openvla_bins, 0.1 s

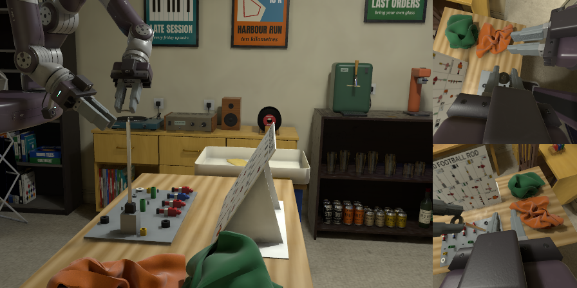R -252 -51 990, 76 64 -4, -22 19 -96, 26. L -224 -93 1071, -8 87 -48, -99 -3 10, 25. Base. Camera 466, 2 -98 -20

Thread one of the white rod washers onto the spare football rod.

128 128 128 128 128 128 70 128 129 128 128 128 128 48 128 128 128
